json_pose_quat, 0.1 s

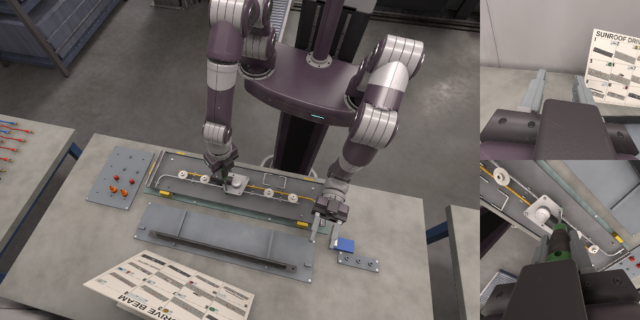R 419 -145 216, 0 -1 -100, 89 -46 0, 31. L 505 214 219, 100 6 -7, 6 -100 0, 45. Base. Camera 768 104 1015, -44 -23 -87, -43 90 -2
{"right": {"position": [0.419, -0.145, 0.216], "rotation": [0.002, 0.854, 0.520, -0.003], "gripper": 0.031}, "left": {"position": [0.505, 0.214, 0.219], "rotation": [0.020, -0.732, -0.021, -0.681], "gripper": 0.045}, "base": [0.000, 0.000, 0.000]}

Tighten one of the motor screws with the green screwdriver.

{"right": {"position": [0.420, -0.145, 0.214], "rotation": [0.001, 0.949, 0.315, -0.004], "gripper": 0.000}, "left": {"position": [0.506, 0.214, 0.219]}, "base": [0.000, 0.000, -0.001]}
